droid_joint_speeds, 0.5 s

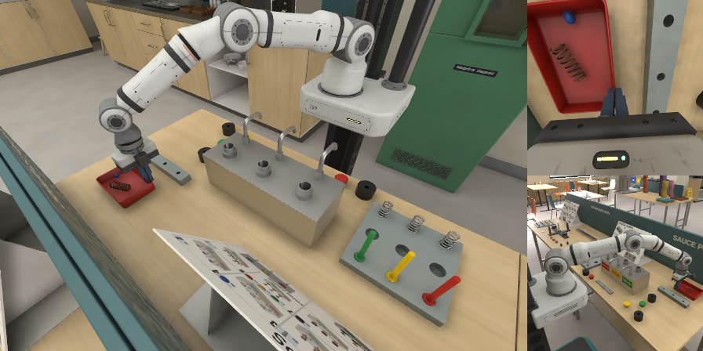R joints 25 73 47 0 60 65, 727 -305 32, 0 0 -100, -100 0 0, 2. Torso joints 580. Base. Camera 903 322 556, -55 -46 -70, -63 78 -2

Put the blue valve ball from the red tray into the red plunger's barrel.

[-0.05, -0.12, 0.25, 0.00, -0.13, 0.04, 1.00, 0.000, 0.000, 0.000, 0.000]
